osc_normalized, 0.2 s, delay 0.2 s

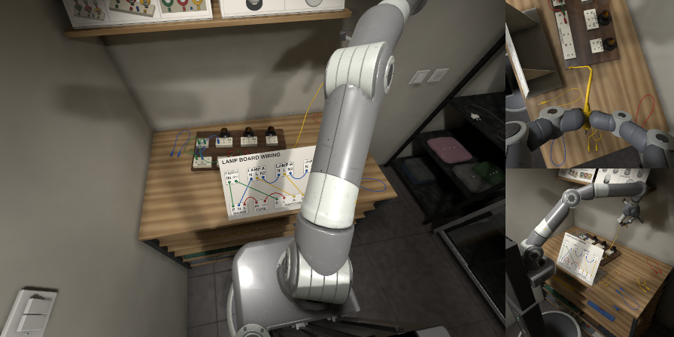R 651 -291 441, 13 29 -95, 93 -36 2, 4, tips 0 -18 158, 30 125 156, 0 10 159, -30 123 158. Base. Head -9 55. Camera 11 144 877, 56 -9 -82, -16 -99 0

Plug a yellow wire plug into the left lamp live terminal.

[-0.012, 0.028, 0.110, 0.025, -0.009, -0.065, 1.00, 0.000, 0.000, 0.000, 0.000, 0.000, 0.000, 0.000, 0.000, 0.000, 0.000, 0.000, 0.000, 0.000, 0.000, 0.000, 0.000, 0.000]
